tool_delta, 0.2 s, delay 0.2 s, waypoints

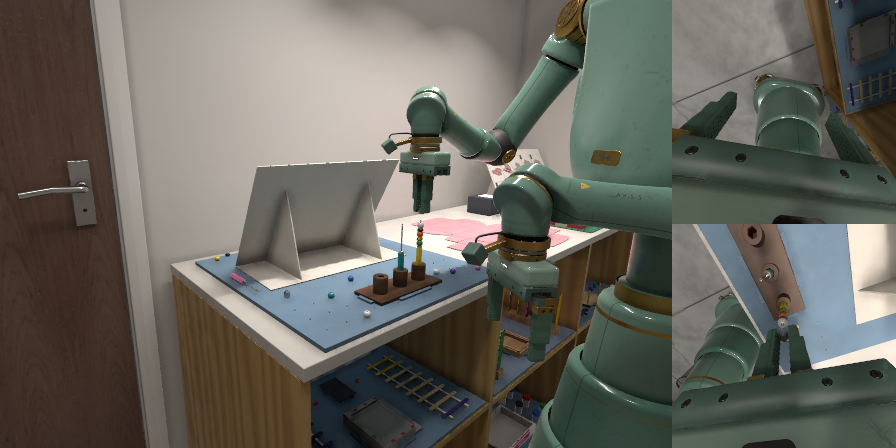R 190 158 849, 0 100 -1, -49 0 87, 13. L 272 294 546, 0 100 0, -10 0 100, 110. Base. Camera 1142, 0 23 97, 100 0 0

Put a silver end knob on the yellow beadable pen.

R500500504499500500497 L500500500 B500500500
